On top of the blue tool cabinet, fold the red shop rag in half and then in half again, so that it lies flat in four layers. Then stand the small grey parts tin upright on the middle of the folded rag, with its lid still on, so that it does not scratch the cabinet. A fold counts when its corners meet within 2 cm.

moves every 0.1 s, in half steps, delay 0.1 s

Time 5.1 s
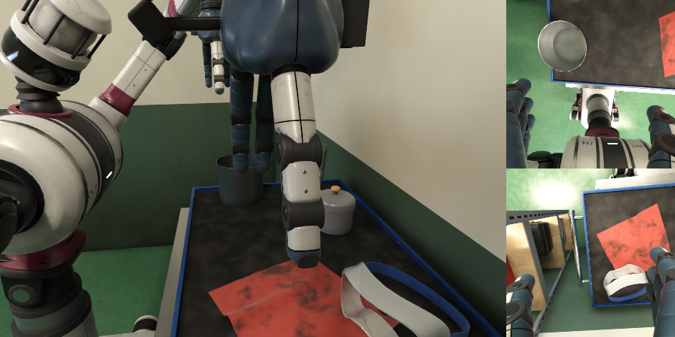C520 R505528306500600500488500599126t500425645i523574647m500574647r477574647e438503279 L481519432500600500512500401126t500576645i523426647m500426647r477426647e437491491

hold
Li500498499r500498499
Li500490495r500490495
Li500486493r500486493
Li500480489r500480489
Li500484491r500484491
Li500487491r500487491
Li500491492r500491492
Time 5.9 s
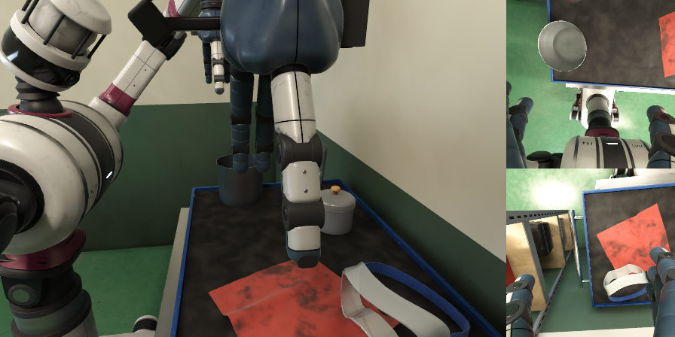C520 R505528306500600500488500599126t500425645i523574647m500574647r477574647e438503279 L481519432500600500512500401126t500576645i523407637m500426647r477407637e437491491

hold
Rt500501500i500499500m500499500r500499500
R502502501500498500500t500509500i500491500m500491500r500491500 L502502497500502500500
R505504504500494500500t500512500i500488500m500488500r500488500 L503508492501504498500i500499500r500499500
R511510508500486500500t500511500i500489500m500489500r500489500 L506516482500508497500
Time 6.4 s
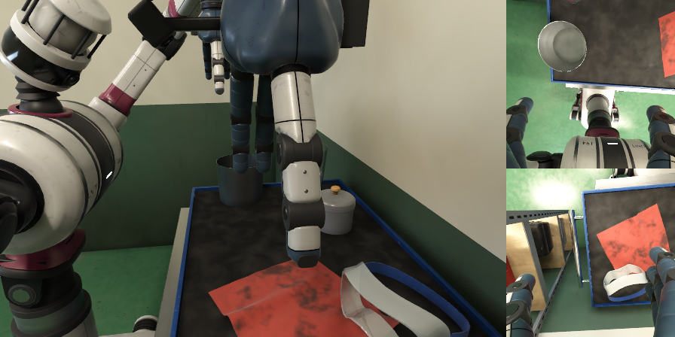C520 R505528306500600500487500599126t500427645i523571647m500571647r477571647e438503279 L481519432500600500512500401126t500576645i523398629m500426647r477398629e438491491

R516516512500476500500t500509499i500490499m500490499r500490499 L509524472501514496500
R521524518500466500500t500507499i500489499m500489499r500489499 L514534461500520493500
R529530524500458500500t500506500i500489500m500489500r500489500 L518544449499524492500
R535534526500450500500t500506500i500488500m500488500r500488500 L522554441500528490500
R538538529500446500500t500507500i500494500m500494500r500494500 L525560434498532489500
